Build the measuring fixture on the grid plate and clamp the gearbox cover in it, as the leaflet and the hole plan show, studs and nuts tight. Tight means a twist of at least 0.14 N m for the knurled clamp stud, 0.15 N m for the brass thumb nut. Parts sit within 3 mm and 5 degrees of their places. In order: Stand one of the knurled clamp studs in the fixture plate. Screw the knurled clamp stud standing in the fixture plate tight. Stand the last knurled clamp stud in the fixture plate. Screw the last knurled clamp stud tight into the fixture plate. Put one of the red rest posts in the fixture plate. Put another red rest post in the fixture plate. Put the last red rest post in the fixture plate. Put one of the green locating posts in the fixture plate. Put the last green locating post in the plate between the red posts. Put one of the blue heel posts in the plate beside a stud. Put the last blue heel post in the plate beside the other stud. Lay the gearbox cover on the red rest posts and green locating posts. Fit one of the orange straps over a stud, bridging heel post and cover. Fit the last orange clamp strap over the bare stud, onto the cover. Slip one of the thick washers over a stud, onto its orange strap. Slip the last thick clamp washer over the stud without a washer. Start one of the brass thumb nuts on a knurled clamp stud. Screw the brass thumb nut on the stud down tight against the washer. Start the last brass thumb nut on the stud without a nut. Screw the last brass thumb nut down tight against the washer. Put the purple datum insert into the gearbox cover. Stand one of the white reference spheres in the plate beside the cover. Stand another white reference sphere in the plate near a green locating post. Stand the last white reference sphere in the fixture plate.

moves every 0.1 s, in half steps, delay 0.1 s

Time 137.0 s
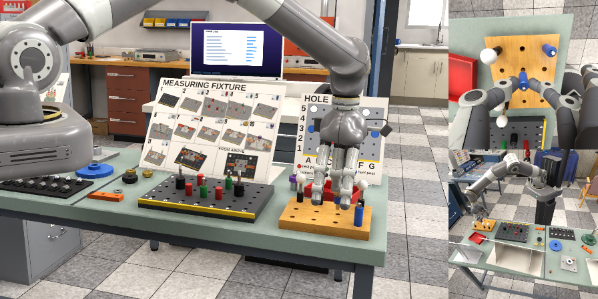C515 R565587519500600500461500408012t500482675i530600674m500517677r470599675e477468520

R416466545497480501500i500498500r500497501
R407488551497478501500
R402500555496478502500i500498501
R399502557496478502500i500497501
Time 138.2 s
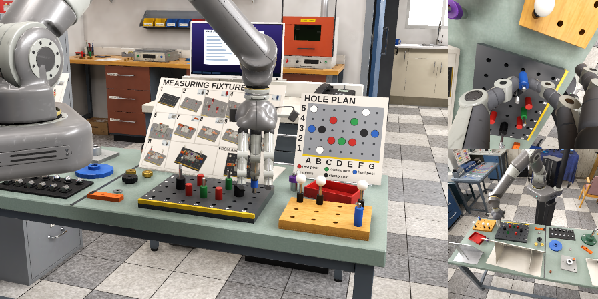C515 R519592544500600496494496400012t500482675i530594676m500517677r470595676e450455531

hold
hold
R500500500
R500504500498498499500
R500508500
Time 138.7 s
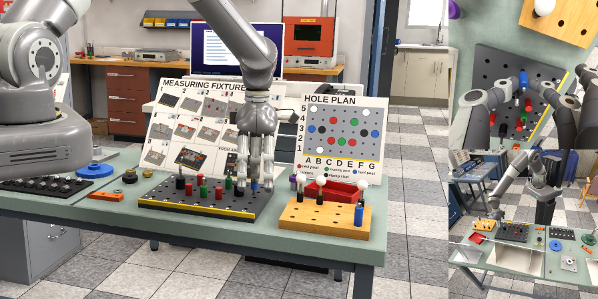C515 R520592544500600497494497400012t500482675i530594676m500517677r470595676e450455531

R500510500
R501510498
R501510498
R498510499
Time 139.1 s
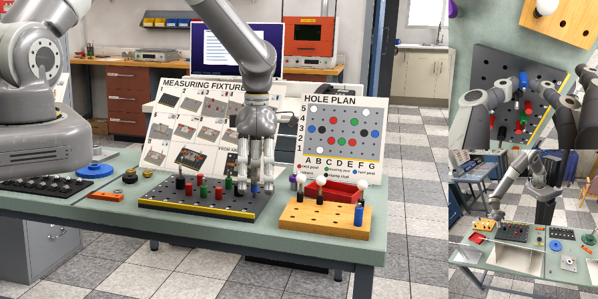C515 R520594544500600496495496400012t500482675i530594676m500517677r470595676e450457532

R498510499
R500510500
R500512500
R500512500
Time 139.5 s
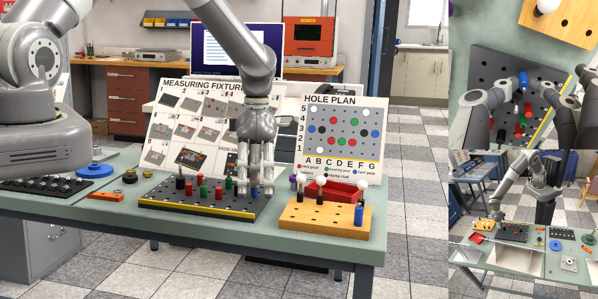C515 R520597544500600496495496400012t500482675i530594676m500517677r470595676e451458532

R500510500
R498500499
hold
R500500500
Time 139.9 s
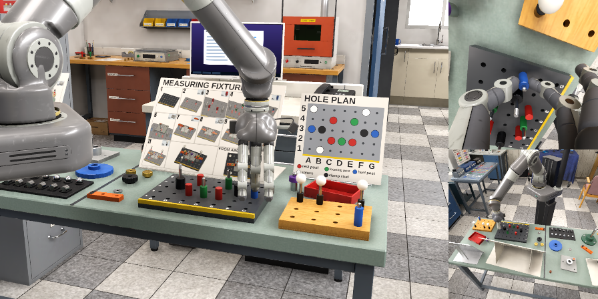C515 R520598544500600496495496400012t500482675i530594676m500517677r470595676e451458533

hold
hold
hold
Rt500510496m500483493
Rt500503499m500494498
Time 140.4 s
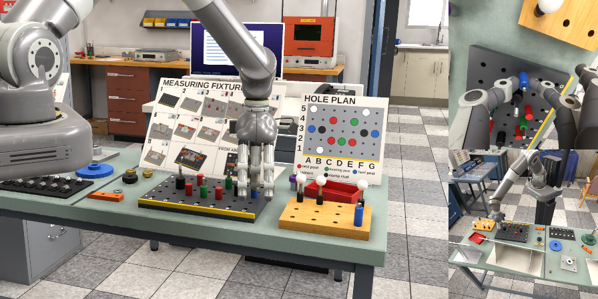C515 R520598544500600496495496400012t500482675i530594676m500517677r470595676e451458533

Rt500499500m500501500
Rt500498500m500502500
Rt500497500m500503500
Rt500497500m500503500
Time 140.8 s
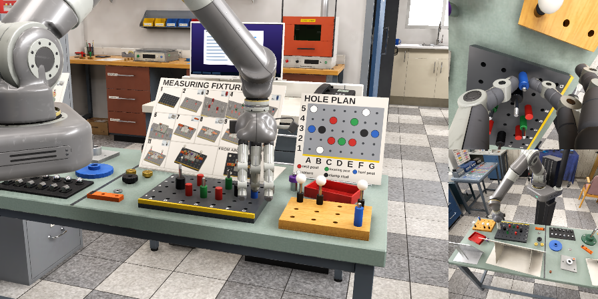C515 R520598544500600496495496400017t500480675i530594676m500520678r470595676e451458533

Rt500497500
Ri500507497r500507497
R500498500t500498500i500519490m500501500r500518490
R500490500t500498500i500520489m500501500r500520488
R500478500i500519488r500518488
